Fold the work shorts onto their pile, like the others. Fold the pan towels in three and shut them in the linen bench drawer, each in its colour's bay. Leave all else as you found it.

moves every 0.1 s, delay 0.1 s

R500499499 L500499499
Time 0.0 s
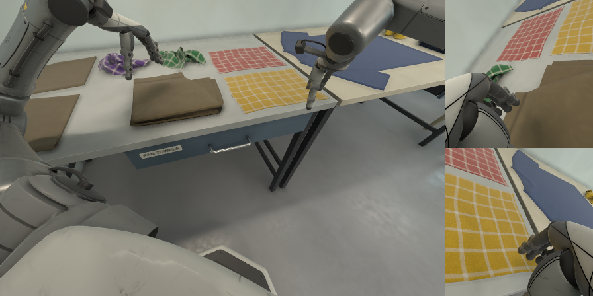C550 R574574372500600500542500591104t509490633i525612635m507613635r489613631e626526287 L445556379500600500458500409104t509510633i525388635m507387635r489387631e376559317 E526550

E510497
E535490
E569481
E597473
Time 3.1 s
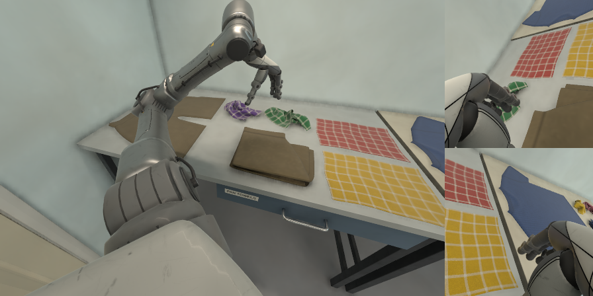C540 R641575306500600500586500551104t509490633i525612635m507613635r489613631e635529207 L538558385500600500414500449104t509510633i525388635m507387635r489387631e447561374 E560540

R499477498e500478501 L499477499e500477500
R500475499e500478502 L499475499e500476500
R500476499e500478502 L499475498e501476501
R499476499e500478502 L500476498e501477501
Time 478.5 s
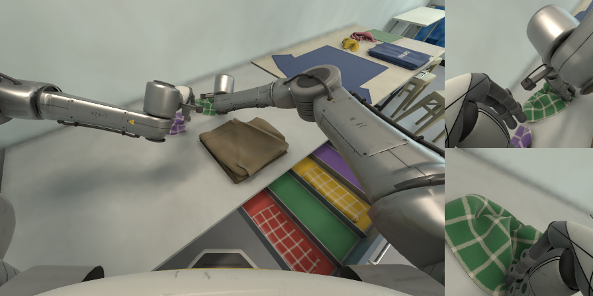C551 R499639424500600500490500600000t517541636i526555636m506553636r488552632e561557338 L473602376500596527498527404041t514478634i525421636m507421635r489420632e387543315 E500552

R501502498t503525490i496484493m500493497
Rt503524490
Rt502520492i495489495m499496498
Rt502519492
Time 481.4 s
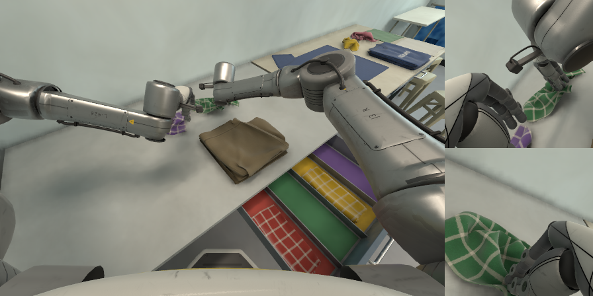C551 R499628423500600500490500600000t518549633i526555636m506549634r489551632e564550339 L473602376500596526498526404041t514478634i525421636m507421635r489420632e387543315 E500552

R501482498t502518492e495486500 L501483498e501484501
R501479498t502518492e496483500 L501479498e501479502
R501474499t502518492e496479500 L501474499e501477501
R501471499t502518492e497477500 L501470499e500475501
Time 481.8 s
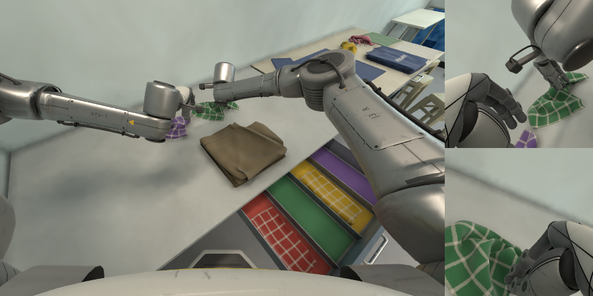C551 R499628423500600500490500600000t518549633i526555636m506549634r489551632e563549339 L473602376500596527498527404041t514478634i525421636m507421635r489420632e387543315 E500552

R501471498t502518492e498478500 L501471499e501476500
R501478498t500503499i498496498m500504501r500504500e497483500 L501479499e501481501
R501482498t500503499e496486500 L501483499e501484501
R501481499t500505498i498494497m500503500e496485500 L501481499e501482501
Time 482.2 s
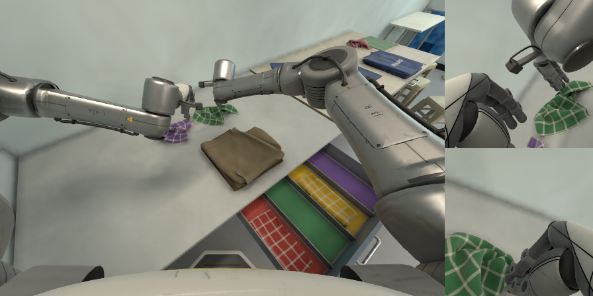C551 R499626423500600500490500600000t518548633i525556636m506551634r488553631e564549339 L473601376500596526498526404041t514478634i525421636m507421635r489420632e387543315 E500552

R501481499t501512495i497489496m500499499e496485500 L501481499e501483501
R502481498t501516494i497487495m500498499e496486500 L501481498e501484501
R501479498t501517493i497486494m500497499e496484500 L501479498e501482501
R501476498t501513495i497488495m500498500e496481500 L501476499e501478501
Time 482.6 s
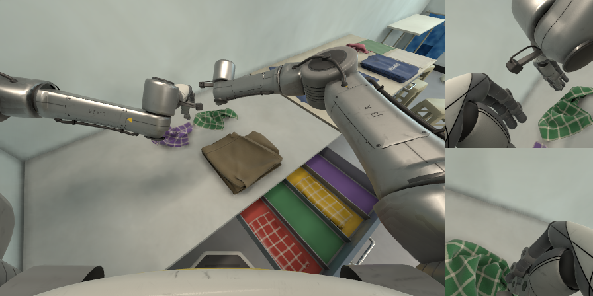C551 R499626423501600500490500600000t519550633i526557636m506551634r488555632e564548339 L473601376500596526498526404041t514478634i525421636m507421635r489420632e387542314 E500552

R501476498t500508497i497491496m501500500e496480500 L501477499e501478501
R502476499t500507497e496481500 L501477499e501478501
R501477499t500506498i498491497e496481500 L501477498e501479501
R501481498t500509496i497490496m499499499e496485500 L501480499e501482501
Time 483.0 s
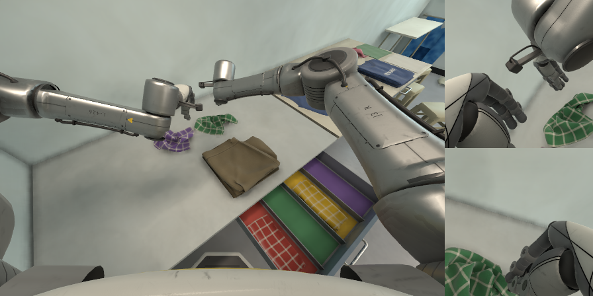C551 R499626423500600500490500600000t519550633i526558636m507552634r488555632e564548339 L473601376500596527498527404041t514478634i525421636m507421635r489420632e387542314 E500552

R501480498t500509496i497489496e496484500 L501479499e501482501
R501478499t500508496i497490496e496482500 L502478499e501481502
R501478498t501514494i497487495m500498499e496483500 L502479498e501481501
R501482498t501516493i496485494e496486500 L501483498e501484501
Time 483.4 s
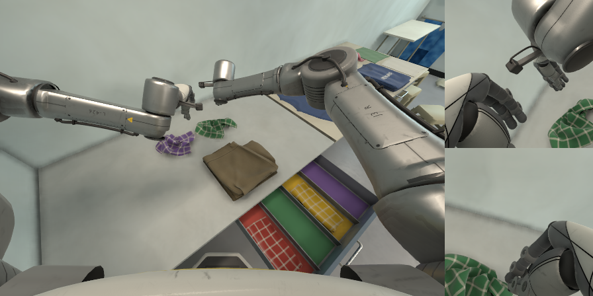C551 R499626423500600500490500600000t519550633i526557636m506551633r488555632e564549339 L473601376500596526498526404041t514478634i525421636m507421635r489420632e387543314 E500552

R502486498t501516493m500498499e496489500 L501486499e501487501
R502490499t501515493i496486494e495493500 L501490499e502490502
Rt501514494e495496500 L501495499e502494503
R501498498t501515494
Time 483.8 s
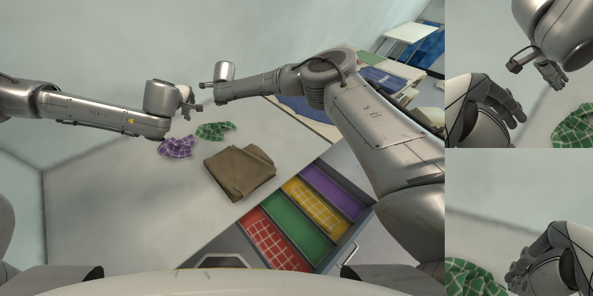C551 R499628423500600500490500600000t519551632i527557636m506551633r488555632e563549339 L473603376500596526498526404041t514478634i525421636m507421635r489420632e387543315 E500552

Rt501515493
Rt501513494i496487495
Rt501512495i496488495m500499500
R501498498t501513494i495487495m500498499
Rt501513495i495488495
Rt501512495
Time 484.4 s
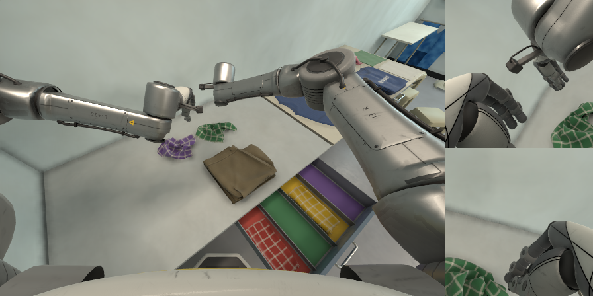C551 R499628423500600500490500600000t519551633i525558636m506551633r488555632e563549338 L473603376500596526498526404041t514478634i525421636m507421635r489420632e387543315 E500552

Rt501512495
Rt501510496i497488496m500499500
Rt501511495i497488495
Rt500510496
Rt500508497i498489496m500500499
Rt501511495i497488495m500499499
Rt501511495
Rt501512495i497487495
Rt501516493i497485494m500497499
R501500498t501516493 L501500499
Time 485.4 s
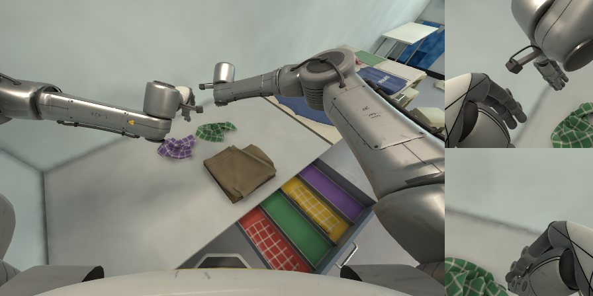C551 R499628423500600500490500600000t519551633i526558636m506551633r488555632e563549338 L473603376500596526498526404041t514478634i525421636m507421635r489420632e387543315 E500552

R501505498t501513494i496487494m500498499e496511500 L501505499e501507501
R501512498t501511495i496488495m500499499e497518500 L501511498e501514501
R501518499t501512495e497523500 L501517499e501520501
R502522499t501515494i495486495m500498499e497527500 L501522499e501524501
